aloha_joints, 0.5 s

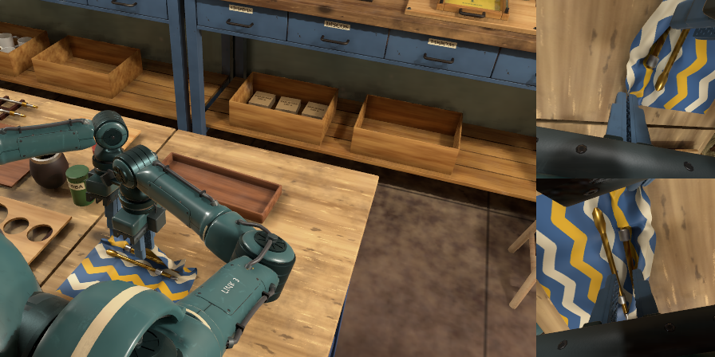R joints 66 9 -78 81 66 -91 -16, 460 25 42, 0 5 -100, 100 -9 0, 19. L joints 71 22 -79 71 81 -95 -42, 505 122 40, -20 0 -98, -98 -1 20, 2. Torso joints 386. Base. Camera -148 -415 816, 74 23 -63, 33 -94 4
[1.231, 0.390, -1.385, 1.231, 1.409, -1.650, -0.741, 0.02, 1.151, 0.157, -1.359, 1.417, 1.152, -1.591, -0.277, 0.17, 0.386, 0.000, 0.000, 0.000]

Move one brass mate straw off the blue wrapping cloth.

[1.231, 0.390, -1.385, 1.231, 1.410, -1.651, -0.742, 0.00, 1.135, 0.149, -1.355, 1.378, 1.135, -1.556, -0.272, 0.15, 0.386, 0.000, 0.000, 0.000]
